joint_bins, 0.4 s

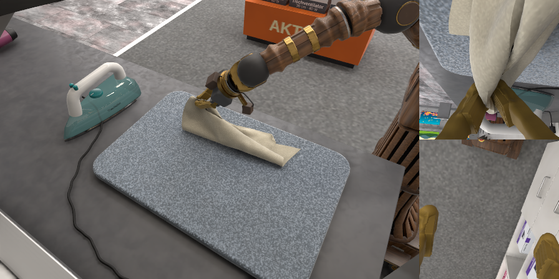R joints 154 1 57 87 -23 -80 59, 364 24 1151, 0 0 -100, 0 100 0, 100. L joints 130 21 -32 65 62 -37 -52, 641 552 1013, 69 2 -72, -30 92 -26, 1. Torso joints 337. Camera 281 1039 1532, 38 -55 -75, -84 -54 -3

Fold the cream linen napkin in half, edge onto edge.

128 128 128 128 128 128 128 255 128 128 128 128 128 128 128 0 128
